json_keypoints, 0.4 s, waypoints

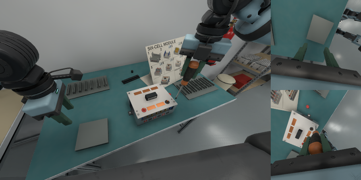R 429 -252 272, 0 -2 -100, -58 -82 2, 29. L 372 195 193, -1 0 -100, -98 -21 1, 52. Base. Head -9 47. Camera 186 -12 478, 67 -10 -73, -15 -99 0
{"right": {"points": [428.5, -249.7, 392.0, 442.8, -232.2, 271.6, 414.4, -272.1, 272.4]}, "left": {"points": [372.8, 194.5, 312.5, 336.3, 187.2, 192.8, 407.1, 202.2, 192.2]}, "base": [0.0, 0.0, 0.000], "head": [-0.151, 0.821]}

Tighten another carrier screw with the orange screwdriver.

{"right": {"points": [428.9, -249.6, 388.0, 435.7, -245.1, 267.9, 421.5, -259.2, 268.2]}, "left": {"points": [373.0, 194.5, 313.3, 336.3, 186.9, 193.7, 407.0, 201.9, 192.8]}, "base": [-0.5, 0.5, 0.001], "head": [-0.148, 0.821]}
